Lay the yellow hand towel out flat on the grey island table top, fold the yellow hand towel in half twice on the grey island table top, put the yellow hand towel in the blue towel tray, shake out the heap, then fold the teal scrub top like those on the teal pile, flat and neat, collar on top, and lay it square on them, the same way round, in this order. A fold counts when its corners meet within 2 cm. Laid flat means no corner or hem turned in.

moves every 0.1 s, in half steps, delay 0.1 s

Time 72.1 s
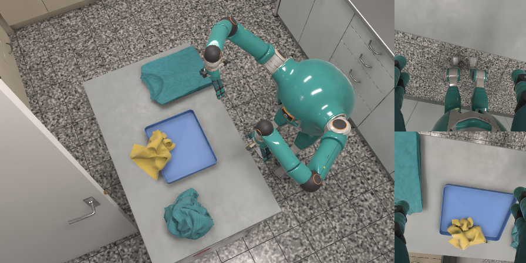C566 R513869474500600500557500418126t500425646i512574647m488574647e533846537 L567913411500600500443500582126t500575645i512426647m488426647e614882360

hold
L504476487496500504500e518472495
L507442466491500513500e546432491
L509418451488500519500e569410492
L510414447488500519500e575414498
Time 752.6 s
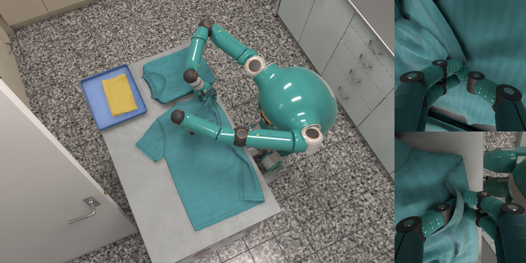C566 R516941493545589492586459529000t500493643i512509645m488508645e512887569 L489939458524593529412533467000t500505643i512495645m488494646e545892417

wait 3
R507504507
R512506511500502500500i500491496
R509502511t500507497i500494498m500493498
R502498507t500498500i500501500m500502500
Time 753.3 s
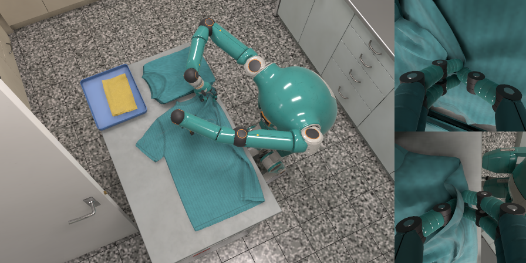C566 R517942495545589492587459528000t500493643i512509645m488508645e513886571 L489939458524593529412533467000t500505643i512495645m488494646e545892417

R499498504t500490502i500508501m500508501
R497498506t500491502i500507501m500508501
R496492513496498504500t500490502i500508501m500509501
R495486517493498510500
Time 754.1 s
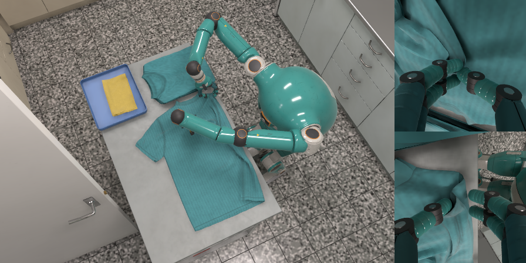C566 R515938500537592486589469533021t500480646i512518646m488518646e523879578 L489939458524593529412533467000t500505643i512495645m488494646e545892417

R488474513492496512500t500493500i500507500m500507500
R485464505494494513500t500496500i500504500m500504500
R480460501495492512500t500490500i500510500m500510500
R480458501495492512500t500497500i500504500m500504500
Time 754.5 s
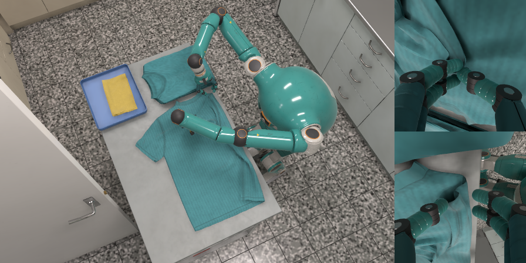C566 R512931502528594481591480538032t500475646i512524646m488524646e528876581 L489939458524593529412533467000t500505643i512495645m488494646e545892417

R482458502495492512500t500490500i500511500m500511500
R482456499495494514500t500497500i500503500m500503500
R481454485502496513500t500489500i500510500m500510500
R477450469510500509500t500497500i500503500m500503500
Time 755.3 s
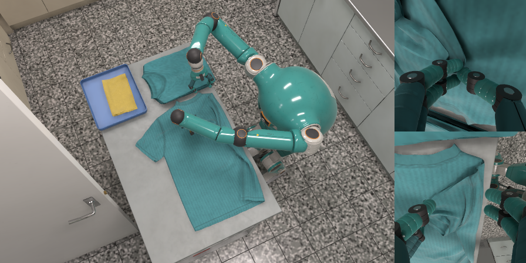C566 R503912496514598487590492542064t500459646i512540647m488540647e515879571 L488939458524593529412533467000t500505643i512495645m488494646e545892418

R488468478509500505500t500478500i500522500m500522500
hold
Rt500491499
hold
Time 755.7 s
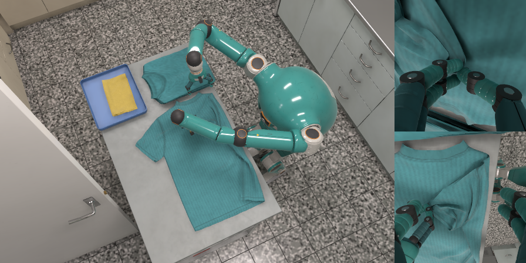C566 R501905491511599494591493541106t500438646i512561647m488561647e507879561 L489939458524593529412533467000t500505643i512495645m488494646e545892418

hold
hold
hold
hold
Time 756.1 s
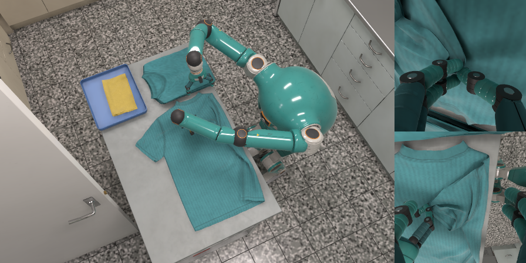C566 R501906491511599493591493541109t500436645i512563647m488563647e507879561 L489939458524593529412533467000t500505643i512495645m488494646e545892417

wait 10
L496502496497500506500
L492504490494498513500
R500500500 L491506486494498516500
L489506488494498516500
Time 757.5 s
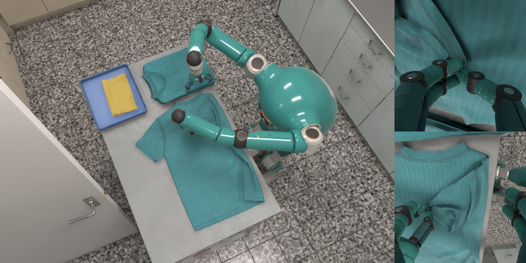C566 R501906491511599493591493541109t500436645i512563647m488563647e507879561 L487940456518595526410527465000t500505643i512495645m488494646e545892410

L493508493495498512500
L493510496498498509500
L494510497e502496491
L494510497499500504500
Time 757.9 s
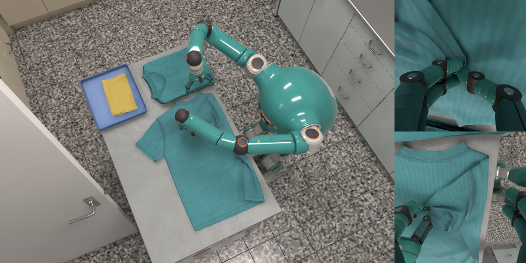C566 R501906491511599493591493541109t500436645i512563647m488563647e508879562 L485942455510597523409519463000t500505643i512495645m488494646e545892406

L497506500
hold
hold
hold
L499498499499498501500t500489494
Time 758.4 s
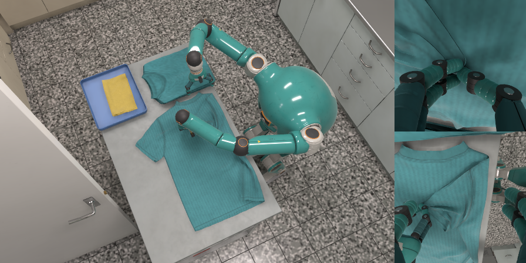C566 R501906491511599494591493541109t500436645i512563647m488563647e508878562 L485943455509597523409517463000t500505643i512495645m488494646e545892406

L497496497t500495497i500504498m500506497
L498496496499498504500t500509501i500492501m500494500
L498496496497498506500t500508502i500493501
L497488494495498506500t500518503i500484502m500485501
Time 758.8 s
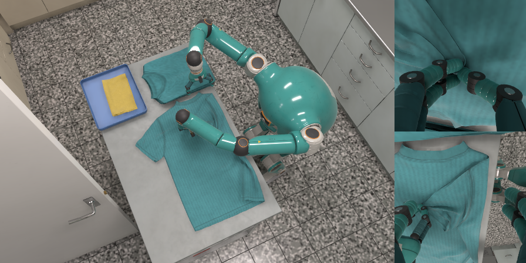C566 R501906491511599493591493541109t500436645i512563647m488563647e508878562 L485942454506597522409515462000t500508643i512492645m488492646e546891404

L494480495492498509500t500507502i500493501m500494501
L494478495491498510500t500511500i500489500m500489500
L497476492491498510500t500503500i500497500m500497500
L510466482492498506500t500510500i500489500m500489500
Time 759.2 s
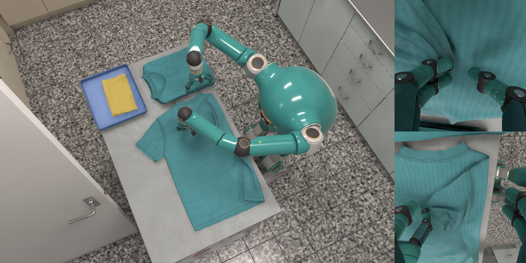C566 R501906491511599493591493541109t500436645i512563647m488563647e508878562 L483939453501599517409508460020t500519646i512482647m488482647e546888403

L527458473493500502500t500503500i500496500m500496500
L535454467494500500500t500510500i500489500m500489500
L537454466494500500500t500503500i500497500m500497500
L537454466t500510500i500490500m500490500e519464458
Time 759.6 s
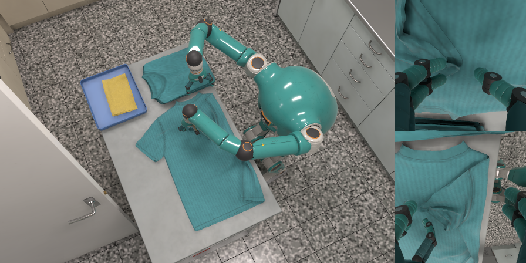C566 R501906491511599493591493541109t500436645i512563647m488563647e508878562 L488930448497599512409502459036t500527646i512474647m488474647e548882396

L537454466496500499500t500503500i500497500m500497500
L537456466494500500500t500511500i500490500m500489500
R501498496 L535456464494500500500t500503500i500497500m500497500
R509498481501500501500 L544472448t500510500i500490500m500490500
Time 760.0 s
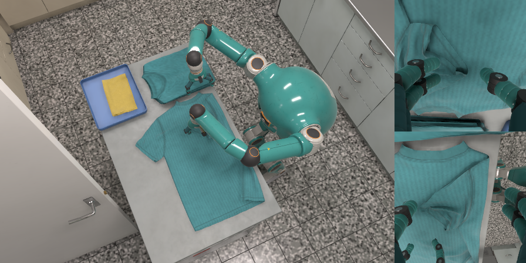C566 R501905491511599493591493541109t500436645i512563647m488563647e507880561 L497919439496600507409500459055t500537646i512464647m488464647e554874385

R515498465502500504500 L555482434497500497500t500503500i500497500m500497500
R518498454502500504500 L563488422t500510500i500489500m500489500
R519500452503500503500 L564486420497500497500t500503500i500496500m500496500e553492421
R518500454503500503500 L564486423t500509500i500491500m500491500
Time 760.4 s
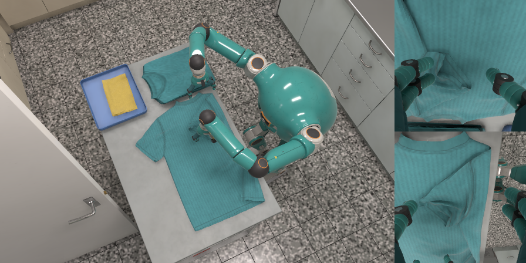C566 R504905483508600495591495541109t500436645i512563647m488563647e502879553 L509915425497600505409500459071t500545646i512457647m488457647e564873368

R519502455502500504500e488482462 L563486425t500504500i500496500m500496500
R519504455 L563488422498500496500t500508500i500492500m500492500e565496437
R519498455500500503500 L563482422497500497500t500504500i500496500m500496500
R519498455502500504500e489482455 L561482423t500506500i500494500m500494500
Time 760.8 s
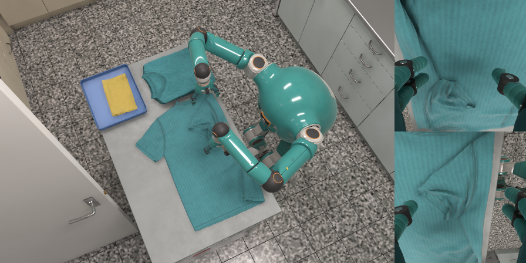C566 R508905474506600496591496541109t500436645i512563647m488563647e499876544 L523912408498600504409500459085t500552646i512449647m488449647e578872354

R519502455502500504500e494476456 L561488423497500497500t500503500i500497500m500497500
R518498454502500504500 L561486423497500497500t500506500i500494500m500494500
R518498454 L561486423497500497500t500503499i500497499m500497499
R518498454503500503500 L560486422497500497500t500506499i500494499m500494499
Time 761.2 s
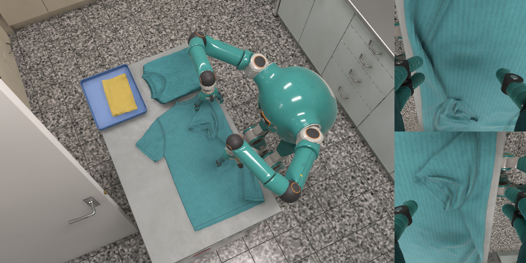C566 R511905465503600498591498541109t500436645i512563647m488563647e498872536 L535909394499600502409500459094t500556646i512445647m488445647e591872346

R519498452502500504500e499480448 L560486422t500503500i500497500m500497500e582500469
R519498452502500504500 L561488423497500497500t500506500i500494500m500494500
R518498457502500504500 L557486431
R511500473 L535492459
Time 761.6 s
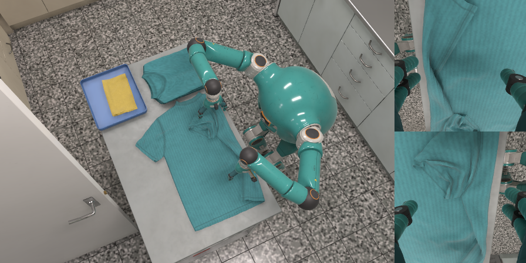C566 R516905454500600500591500541109t500436645i512563647m488563647e497869522 L550906375500600500409500459107t500563646i512439647m488439647e612873338

Lt500501500
hold
hold
L498522490500510500500t500494500i500504500m500504500
